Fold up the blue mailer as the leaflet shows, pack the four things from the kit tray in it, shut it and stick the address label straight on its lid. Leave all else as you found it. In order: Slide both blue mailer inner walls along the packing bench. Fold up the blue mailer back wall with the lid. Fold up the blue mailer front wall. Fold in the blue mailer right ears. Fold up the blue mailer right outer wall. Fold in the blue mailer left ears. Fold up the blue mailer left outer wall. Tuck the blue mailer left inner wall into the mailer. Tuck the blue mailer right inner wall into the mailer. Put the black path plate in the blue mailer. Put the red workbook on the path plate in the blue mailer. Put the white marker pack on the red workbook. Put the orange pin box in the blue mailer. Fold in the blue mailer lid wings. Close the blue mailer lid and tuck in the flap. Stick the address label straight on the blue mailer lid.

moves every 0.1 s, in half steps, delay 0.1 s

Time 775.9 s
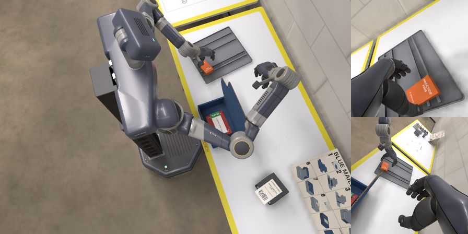C569 R561783393501600498471502596049t515514624i521577625m504578626r488579622l470592608e531766315 L503867468501600493416498446080t515501624i521406625m504406625r488405622l472404607e427788510

L498524496500498500500
L497552495
L498562496
L497556499e508528485
L496532497
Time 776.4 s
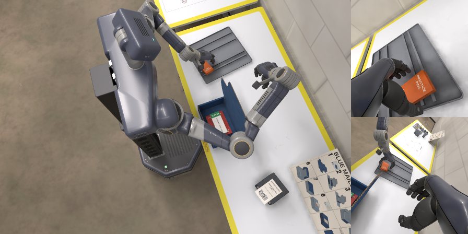C569 R561783393501600498471502596049t515514624i521577625m504578626r488579622l470592608e531766315 L503878467501600493416497446080t515501624i521406625m504406625r488405622l472404607e427794507

L497508499
hold
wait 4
L500498500
hold
hold
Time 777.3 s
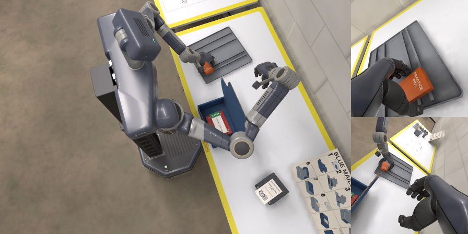C569 R561783393501600498471502596049t515514624i521577625m504578626r488579622l470592608e531766315 L503880467501600493416498446080t515501624i521406625m504406625r488405622l472404607e428795506

hold
Lt500495500i500505500m500505500r500504500l500504502
hold
Lt500495500i500505500m500505500r500504500l500504501
Lt500495500i500505500m500505500r500504500l501505501
Li500505500m500505500r500504500l500507501
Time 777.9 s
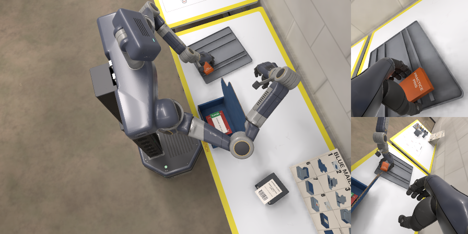C569 R561783393501600498471502596049t515514624i521577625m504578626r488579622l470592608e531766315 L503880467501600493416498446067t515495624i521412625m504412625r488410622l472410609e428795506

Lt500496500i500505500m500505500r500504500l500507501
Lt500496500i500505500m500505500r500505500l500506500
Lt500496500i500505500m500505500l500505500
Lt500496500i500505500m500505500r500505500l500504500
Lt500496500i500505500m500505500r500505500l500505500
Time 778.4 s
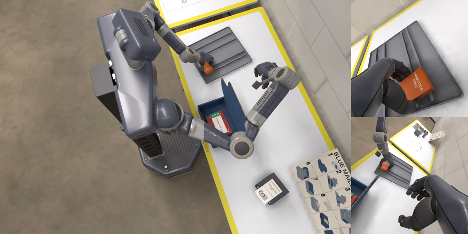C569 R561783393501600498471502596049t515514624i521577625m504578626r488579622l470592608e531766315 L503880467501600493416498446054t515489624i521420625m504420625r488417622l472420609e428795506

Lt500501500i500505500m500505500r500505500l500505500
Lt500497500i500501500m500500499r500507500l500502500
Lt501491499i500502499m500500499
Lt501485498i500504499m500501499r500502499
Lt501485499m500503500r500502499
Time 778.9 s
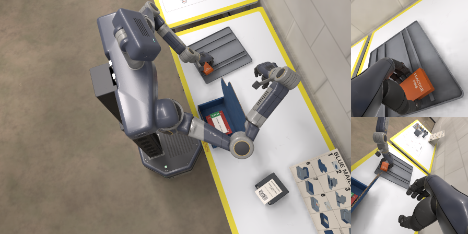C569 R561783393501600498471502596049t515514624i521577625m504578626r488579622l470592608e531766315 L503880467501600493416498446052t516488624i521422625m504421625r488423622l472424609e428795506

Lt499486499i500508500m500505500l500502500
Lr500502500
hold
hold
L497472499
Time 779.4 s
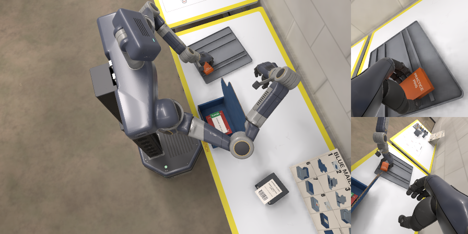C569 R561783393501600498471502596049t515514624i521577625m504578626r488579622l470592608e531766315 L503880467502600493416498446050t515487624i521422626m504422625r487422622l472426609e428795506

L496442497
L496420487503502501500
L492410470503504501500e517468516
L486424440504508500500e533490504
L482450413507512501500e549524487
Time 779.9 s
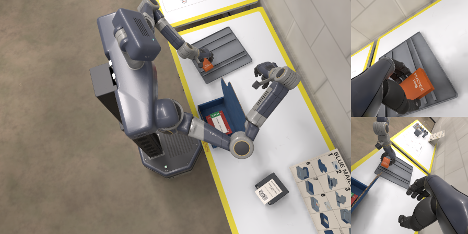C569 R561783393501600498471502596049t515514624i521577625m504578626r488579622l470592608e531766315 L502862463501600495415498447050t515487624i521422626m504422625r487422622l472426609e428789509

L481470398508516503500e565548470
L480480392509518505500e576558456
L482482391512520505500e585564438
L486482391515522508500e590568420
L503488394512516507500e579570403
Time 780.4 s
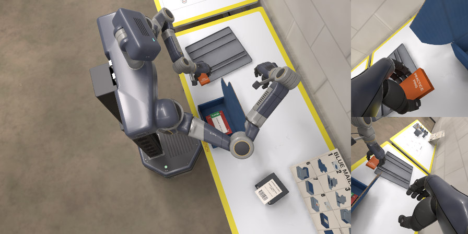C569 R561783393501600498471503596049t515514624i521577625m504578626r488579622l470592608e531766315 L497854434498600505407499463050t515487624i521422626m504422625r487422622l472426609e447801499

L521494394506510504500e565562392
L531500396e554550393
L537502399500502500500e552534397
L538504401500500500500e553516400
L540504400e556498406
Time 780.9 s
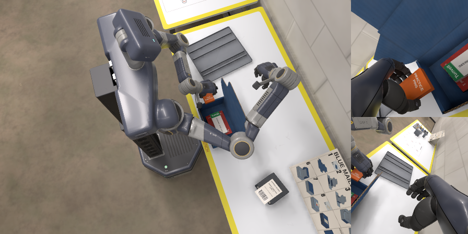C569 R561783393501600498471502596049t515514624i521577625m504578626r488579622l470592608e531766315 L504853406494599510405498468050t515487624i521422626m504422625r487422622l472426609e465817470

L542502399e558486409
L542502399e556476410
L542500399e550470411
L540498405e541466415
L525498441
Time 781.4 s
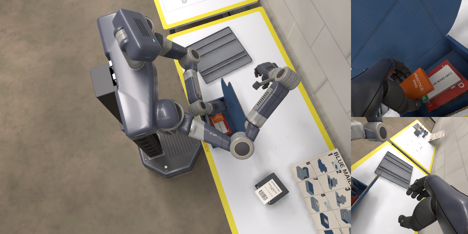C569 R561783392501600498471502596049t515514624i521577625m504578626r488579622l470592608e531766315 L515855378494599511405497468050t515487624i521422626m504422625r487422622l472426609e480813443

L508496480
hold
hold
hold
hold
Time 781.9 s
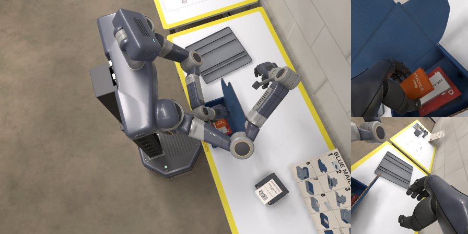C569 R561783393501600498470502596049t515514624i521577625m504578626r488579622l470592608e531766315 L517855373494599510405498468050t515487624i521422626m504422625r487422622l472426609e482810436

L504530503
L508562507t499486499i499507499m500504499
L505572506
L502566504
L496550502
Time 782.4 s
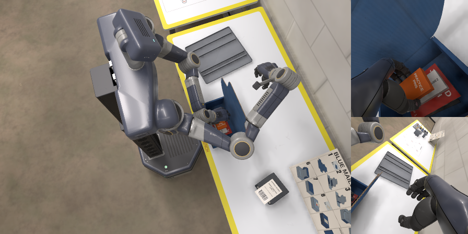C569 R561783393501600498471502596049t515514624i521577625m504578626r488579622l470592608e531766315 L519868374494599510405498468050t514487625i521422626m504422625r487422622l472426609e479813437

L496530502e498502501
L498514501
hold
hold
hold
hold
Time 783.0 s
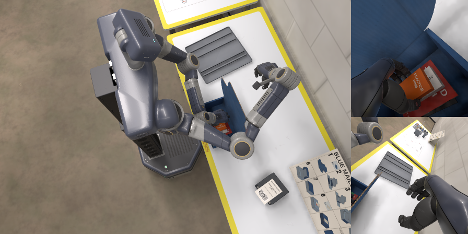C569 R561783393501600498471502596049t515514624i521577625m504578625r488579622l470592608e531766315 L519874374495599510405498468050t514487625i521422626m504422625r487422622l472426609e478814437

hold
L496498502
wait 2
Lt499490499i500505499m500503499r501502500
Lt500496500i500502500m500501500r500501500
Lt500501500i500499500m500499500r500499500l500499500
Lt500502500i500498500m500498500r500498500l500497500
Lt500503500i500497500m500497500r500496500l500496500
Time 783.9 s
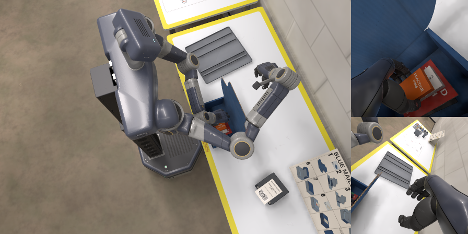C569 R561783393501600498471502596049t515514624i521577625m504578626r488579622l470592608e531766315 L518874374495599510405498468054t514489625i521421626m504421625r487421622l472425609e478814437

Lt500504500i500496500m500496500r500495500l500495500
Lt500507500i500490500m500491500r500490500l501488500
Lt500505500i500492500
hold
Ll500497499
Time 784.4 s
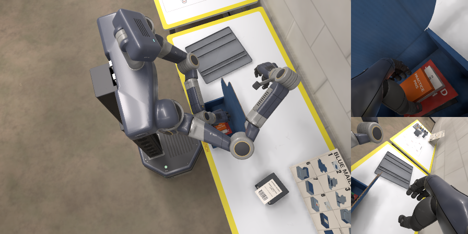C569 R561783393501600498471502596049t515514624i521577625m504578626r488579622l470592608e531766315 L518874374495599510405498468069t514496625i521411626m504412625r487411622l473411609e478814437

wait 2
R511514459510516497500 L496458500t501499500
R524530417519534493500 L495418503
R528536399524540490500e432570407 L491408509500496500500
R529536401524540490500e425568421 L485416523498490501500
R528536404523540493500e423568440 L481434552497482499500
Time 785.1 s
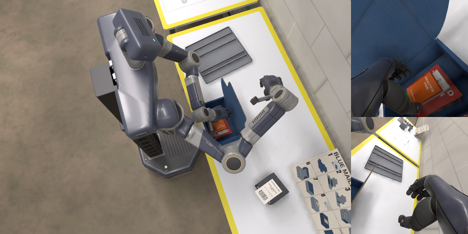C569 R566789378506599509491491599049t515514624i521577625m504578626r488579622l470592608e521776301 L518860375495599509406498467070t515496625i521411626m504411625r488410622l473410609e480812438

R526534412522538494500e425566457 L482452576496474500500
R522530427517532494500e437552471 L485468574496476500500
R517524440513524494500 L488478562497480499500
R516522443513522494500 L489480550497480499500e521474543
R519526435515528495500 L489476559496478500500e569418568
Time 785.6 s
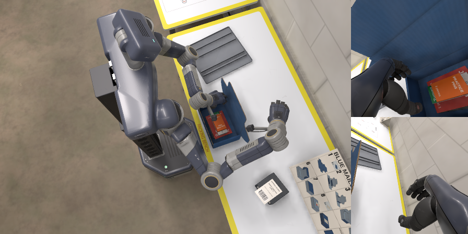C569 R574798354519595525523471593049t515514624i521577625m504578626r488579622l470592608e499795289 L513847392494600503415497448070t515496625i521411626m504411625r488410622l473410609e479812451

R525532419519534493500 L486472580496472502500e571394585
R526536409522538491500 L482470594496468502500e544404585
R526536407523538493500 L480468595496466502500e519420580
R526536407521538492500 L481466592496468500500e501434575
R528536408521540492500 L482466589496468500500e491436576
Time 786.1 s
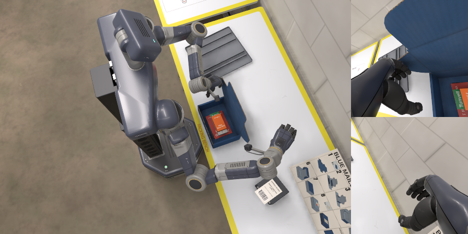C569 R582807333534588534547453575049t515514624i521577625m504578626r488579622l470592608e485806290 L510840412494600498430495428070t515496625i521411626m504411625r488410622l473410609e489792470

R528536408522540491500 L482468589496468500500e484428577
R528536408522540491500 L484468590496468500500e477420576
R519528435515528495500 L486476567496476502500e478438555
R505510473505512497500 L490488529e489472523
Le499494503
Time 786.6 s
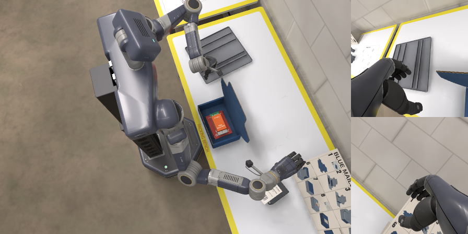C569 R590817309552578536564437544049t515514624i521577625m504578626r488579622l470592608e478815296 L507832434496600492453491412070t515496625i521411626m504411625r488410622l473410609e484774490

R498498501
hold
hold
hold
R497496504
R496494504
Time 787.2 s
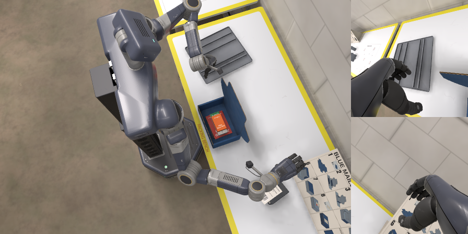C569 R590817308552578535564437543049t515514624i521577625m504578626r488579622l470592608e478815297 L506831435496600492453491412070t515496625i521411626m504411625r488410622l473410609e484773490

hold
hold
R499498503
hold
hold
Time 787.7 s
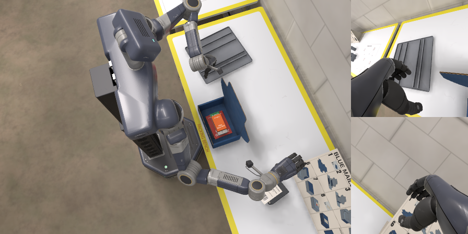C569 R590816309552578535564437543049t515514624i521577625m504578626r488579622l470592608e478815297 L506831435496600492453491412070t515496625i521411626m504411625r488410622l473410609e484773490

Le496512500
Le491526500
L499500503
R496498502
hold
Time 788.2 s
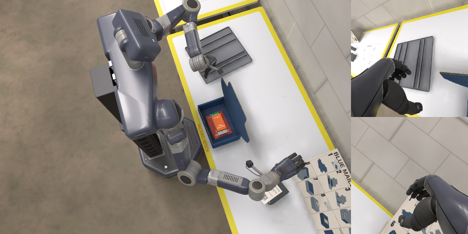C569 R590816309552578535564437543049t515514624i521577625m504578626r488579622l470592608e478815297 L507831435496600492453491412070t515496625i521411626m504411625r488410622l473410609e483777490

hold
B498499500
B491497500
B479494500
B467490500
B457487500
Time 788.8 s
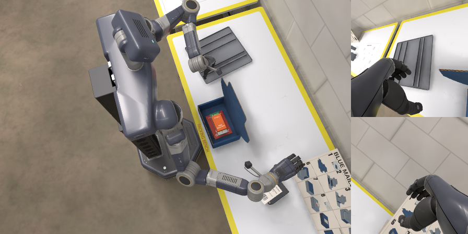C569 R588817307552578535565437544049t515514624i521577625m504578626r488579622l470592608e474815294 L504832433495600492453491412070t515496625i521411626m504411625r488410622l473410609e479777488

B449485500
B443484500
B441483501
L499500503500498500500 B442483501
B445483500
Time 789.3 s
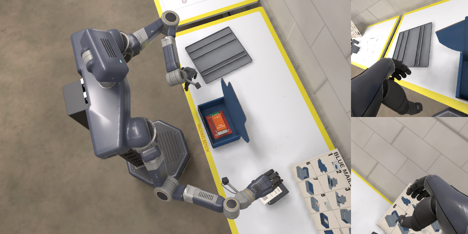C569 R558816288553577535564437543049t515514624i521577625m504578626r488579622l470592608e443815274 L474831414496600492454491412070t515496625i521411626m504411625r488410622l473410609e449777467

B450485500
B458488500
B468491500
B480494500
B491497500
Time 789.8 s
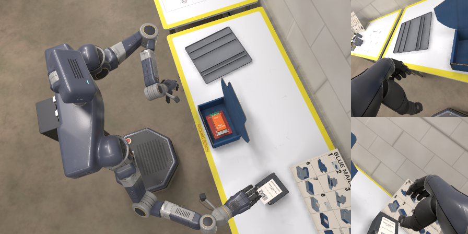C569 R538816274553577535564437543049t515514624i521577625m504578626r488579622l470592608e425815262 L453831400496600493454492412070t515496625i521411626m504411625r488410622l473410609e430777455

hold
hold
L501500502
hold
hold
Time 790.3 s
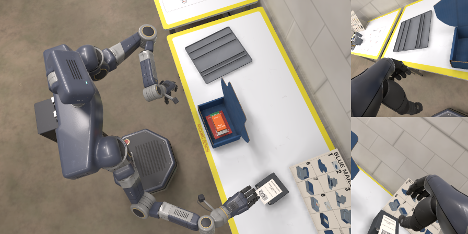C569 R538817274552578535565437544049t515514624i521577625m504578626r488579622l470592608e425815261 L454832400496600492454491412070t515496625i521411626m504411625r488410622l473410609e430777455

hold
hold
hold
hold
hold
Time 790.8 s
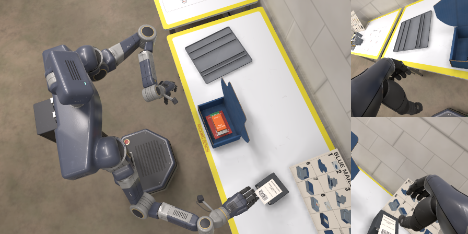C569 R538816273552578535564437543049t515514624i521577625m504578626r488579622l470592608e425815261 L454831399496600492454491412070t515496625i521411626m504411625r488410622l473410609e430777455

R496504500e502506499 L496506500e500506500
R496516500e502520499 L496518500e500520500
R496532502e502534499 L498532501e500534500
R499542503e501542502 L498544501e498542501
R499552503e500544504 L498552501e498546501
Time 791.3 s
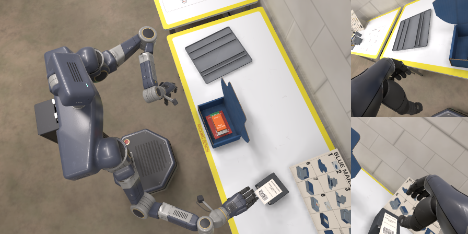C569 R537821273552578535564437543049t515514624i521577625m504578626r488579622l470592608e425819261 L453836399496600492454491412070t515496625i521411626m504411625r488410622l473410609e430781455

R496546502e502542504 L496546502e498544501
R496536500e502540499 L497538504e498540501
R496536502e502540499 L496538502e500540500
R498540501e502540499 L498542501e500540500
R498540501e503540501 L498542501e500540500
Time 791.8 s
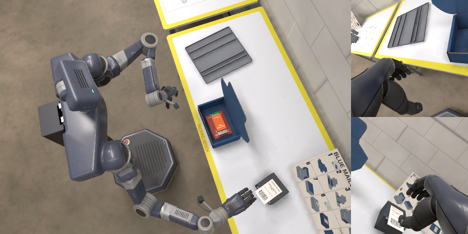C569 R537834273552578535564437543049t515514624i521577625m504578626r488579622l470592608e425831262 L453848399496600492454491412070t515496625i521411626m504411625r488410622l473410609e430793455

R498538501e503540501 L498540501e500540500
R496536502e502540499 L496538502e500540500
R496532502e501538497 L496532502e501538502
R496520502e502532495 L498522501e501530502
R498506501
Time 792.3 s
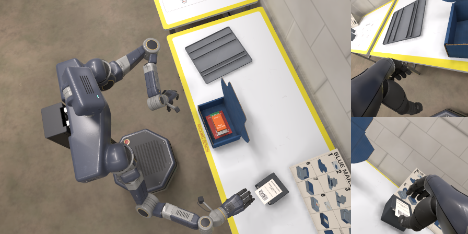C569 R537845273552578535564437543049t515514624i521577625m504578626r488579622l470592608e425843262 L453860399496600492454491412070t515496625i521411626m504411625r488410622l473410609e430805455

R498500501
hold
hold
hold
R499460538500504500500 L521494516487498495500t500498500i500503500m500504500r500503500l500503500e478472533
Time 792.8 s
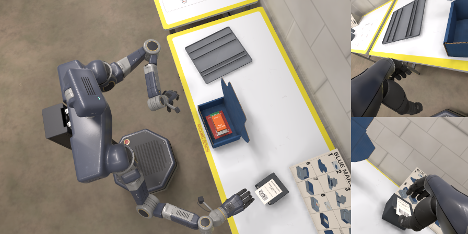C569 R538846273552578535564437543049t515514624i521577625m504578626r488579622l470592608e425845261 L453861399496600492454491412070t515496625i521411626m504411625r488410622l473410609e430806455

R500420576499508503500 L545486532472498489500t500497500m500505500r500504500e450460561
R499406592497510504500 L551482540469498486500i500504500r500504500e432478565
R499406592498510501500 L548482539469496486500t500497500l499498499e428500553
R501408589500510500500 L551482535469496486500i500501500e427518542
R502410586501510502500 L552484533469498486500t500488500i500505500m500504500e430532530
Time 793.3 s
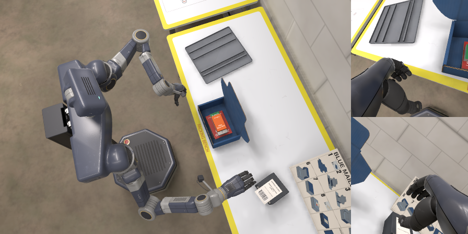C569 R538825294553579530569439539049t515514624i521577625m504578626r488579622l470592608e428842259 L466857407506594468455473415062t515492625i521415626m504416625r488414622l474417611e417801468

R500410587501510502500 L552484533470496488500t500499500i500501500m500501500
R499414589499510503500 L550484533470496488500t500491499i500506500m500502500
R502420595499508503500 L551484535469496486500t500505500i500498500m500498500
R503428601500508500500 L551486535469496486500t500504500e459526507
R503448610500508500500 L550486533469496486500e470524502
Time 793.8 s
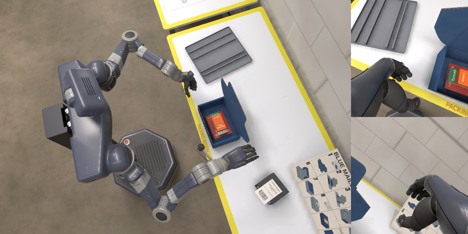C569 R540802319554581524574441533049t515514624i521577625m504578626r488579622l470592608e447829257 L482852415517579441453454424054t515487625i521418626m504417625r488414622l474417611e401810473

R504466616501506502500 L550484533469496486500
R506482622500504500500 L550484533469496486500
R507492623500504500500e564468576 L552486533469496486500
R506498622500504500500e556470582 L551488531469496486500
R506498620500504500500e549472590 L550486529470496488500
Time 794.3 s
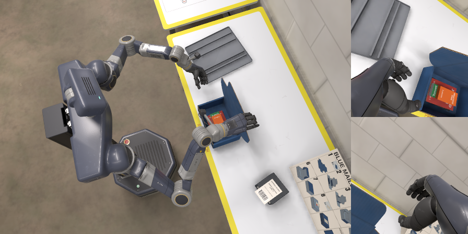C569 R542795352554581521576442529049t515514624i521577625m504578626r488579622l470592608e468817274 L498847423528555421449439440059t515490625i521416626m504416625r488414622l474417611e396817472

R505498623500504500500e542470595 L551486531470496488500
R506498622e534468597 L551486531469496486500
R506498622500502500500e525468601 L552486528469496486500
R506496622500504500500e516466606 L552488528470496488500
R506496620500504500500e506464608 L552488528470496488500
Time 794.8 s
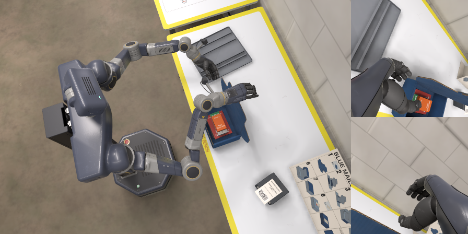C569 R545795387554582519577443527049t515514624i521577625m504578626r488579622l470592608e479808300 L513842431535525410443429458059t515490625i521416626m504416625r488414622l474417611e400824467

R506498611e498466604 L546488526471496487500
R501498566e495480563 L527492514483498493500
R500500518e498494519 L507496501
R501498493502502499500
hold
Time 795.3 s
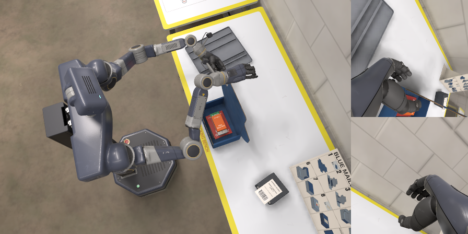C569 R546794407554582518578443526049t515514624i521577625m504578626r488579622l470592608e480801321 L522840436537507408439427470059t515490625i521416626m504416625r488414622l474417611e408826462

R498500496
hold
hold
R500500496
R500502491 L500496496
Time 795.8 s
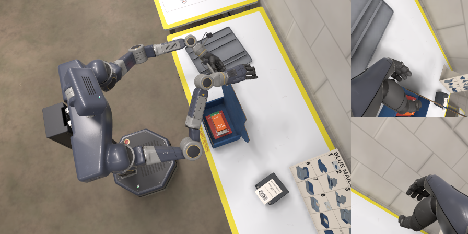C569 R547795407554582518578443525049t515514624i521577625m504578626r488579622l470592608e480801321 L522840436538508408439427469059t515490625i521416626m504416625r488414622l474417611e408826462

hold
L498498496
hold
hold
R492508497500498500500 L503494474505498484500
R486518498 L508490449510498471500
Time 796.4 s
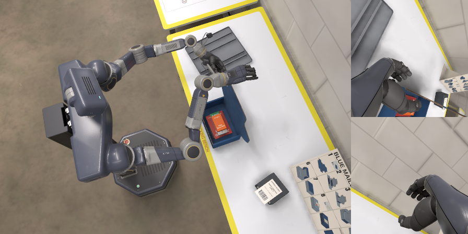C569 R547795406554582518578443526049t515514624i521577625m504578626r488579622l470592608e480802320 L522840435538508408438428468059t515490625i521416626m504416625r488414622l474417611e408826462

R489524496 L512490438508500476500
R494526496 L516494438505500487500
R498526496 L519498439e519500488
R497528499 L520500441499500503500
R496526497 L520502455495500516500
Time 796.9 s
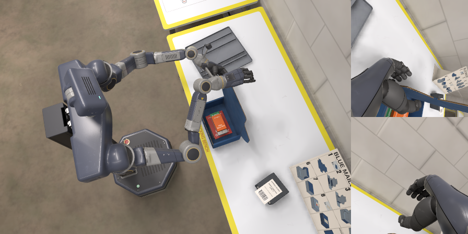C569 R545802406554582518578443526049t515514624i521577625m504578626r488579622l470592608e479807318 L527839419539506408428440465059t515490625i521416626m504416625r488414622l474416611e408831458

R491524495 L516504470491498527500
R475514490 L507502483493498521500l499496498
R456502484e500510482 L501500493497500508500l498496498
R447502479497500504500t499499500 Ll498495498
R448506481495500509500 Lt502499500r500503500l498492498
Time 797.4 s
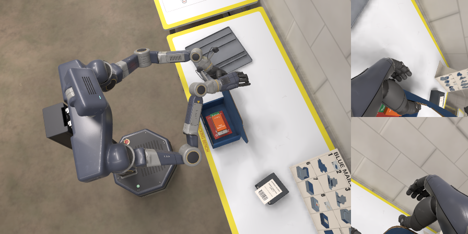C569 R538807404554582518578443526048t515515624i521577625m504578626r488579622l470592608e478811316 L530840414538507408437429468062t513493624i521416626m504416625r488414622l473415610e414827457

R454516483495500513500t499496501 Lt504492500i500503500m500502500r500506500l499494498
R459526485495500513500t499493501 Lt505484500i500506500m500504500l499497499
R467538487495500516500t500490500 Lt506476499i500509499m500505499
R475546490493500521500t500489499 Lt506480499i500506499
R486550494491500522500t501490499e496506502 Lt505488500i500500499m501500500
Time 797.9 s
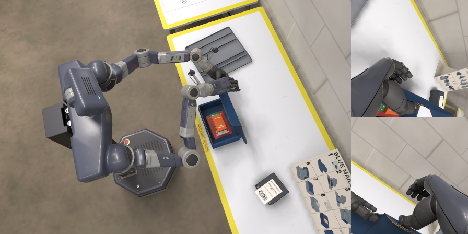C569 R527814400543589514585455528047t515515625i521577625m504578626r488579622l470592608e477815314 L529839413538507408437429468053t510490624i521423625m504421625r488420622l473411609e414827457

R495556498491498522500t501489499e497504504 Lt505493500i500496500m500498500
R505558502491500522500e496506506 Lt504496500i500495500m500497500
R513558505494500523500t500488500 Lt504497500i500495500
R523552506495500521500t499489500l499502499 Lt503499500
R529546508495500516500t497493500 Lt502500500i500497501m500499501
